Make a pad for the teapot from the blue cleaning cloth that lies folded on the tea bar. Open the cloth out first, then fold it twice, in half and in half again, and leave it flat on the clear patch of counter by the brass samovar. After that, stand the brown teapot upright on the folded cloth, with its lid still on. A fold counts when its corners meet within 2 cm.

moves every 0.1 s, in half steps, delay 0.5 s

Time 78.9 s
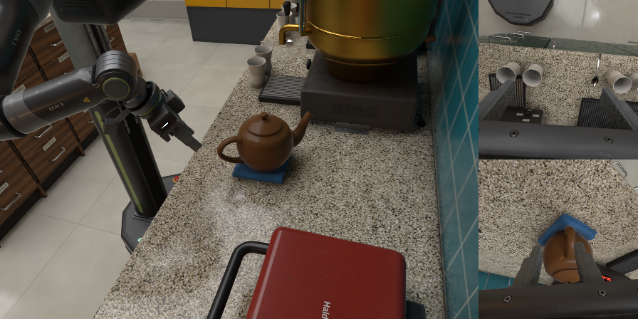C543 R463619402543588520460500591040e368584385 L493578567500600500533500594110e465467605

done
